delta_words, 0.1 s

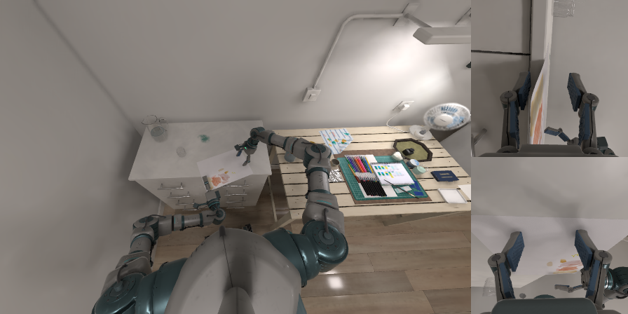R 38 846 507, -38 90 -21, 48 0 -88, 69. L -173 850 367, -39 5 92, -3 -100 4, 50. Base. Head -15 58. Camera 1700, 0 85 53, 100 0 0

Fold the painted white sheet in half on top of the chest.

R right 1 down 3 near 1 tipaway 0 close 1 L right 0 tipaway 0 B500500500 E501500
